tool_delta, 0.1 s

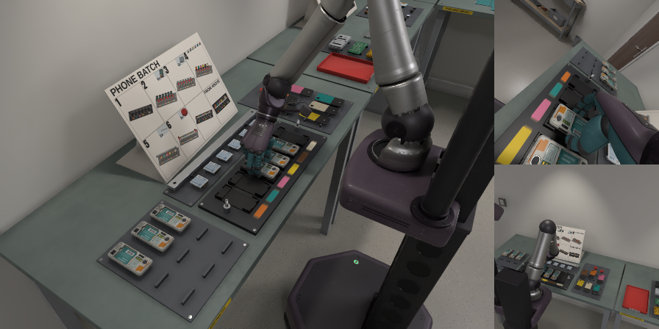R 44 717 793, 3 100 0, -52 1 -85, 40, tips 15 19 124, 23 74 125, 6 74 125, -10 42 56, -22 42 51. Camera 737, 0 67 75, 100 0 0

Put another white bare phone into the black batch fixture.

R500500503500500500485t502519496i499490498m500490497r500499500l500500500
